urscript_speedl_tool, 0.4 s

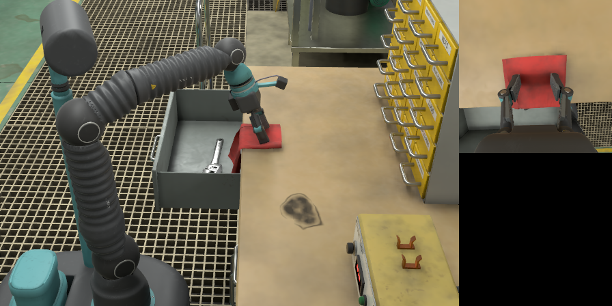R 84 860 1334, 37 93 -2, -5 0 -100, 56. Camera 1044, 0 57 82, 100 0 0

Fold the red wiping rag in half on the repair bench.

speedl(in_tool([0.110, 0.011, 0.044, 0.01, 0.00, 0.01]), a=5)
rq_move(107)
